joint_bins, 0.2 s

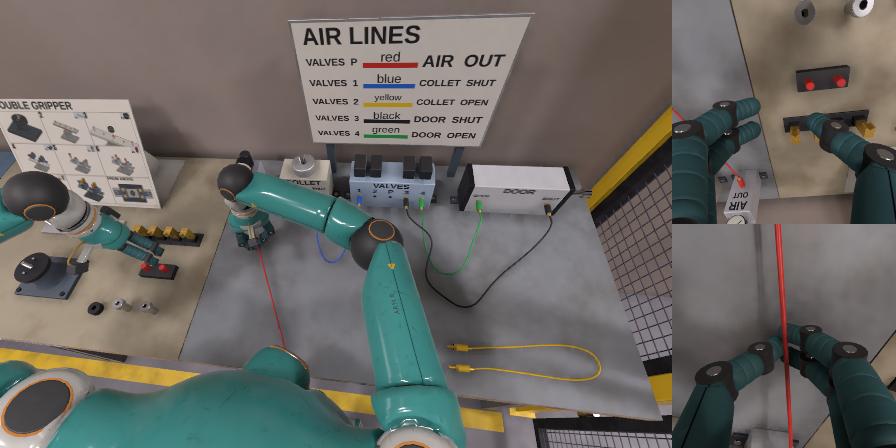R joints 99 13 -64 70 -99 91 139, 465 139 28, -3 11 -99, -44 89 12, 0, tips 0 -6 145, 12 3 146, -12 3 146. L joints 85 105 -49 132 -70 88 132, 348 321 164, 10 -1 -99, 16 99 1, 40, tips 0 29 145, 12 -28 147, -12 -28 146. Torso joints 449. Base. Camera 106 -171 732, 51 14 -85, 13 -99 -8

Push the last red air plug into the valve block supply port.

127 129 128 131 130 130 130 0 128 128 128 128 127 128 128 127 128 128 128 128 128 128 128 128 80 128 128 128 128 128 128 128 128 128 128 128 128 128
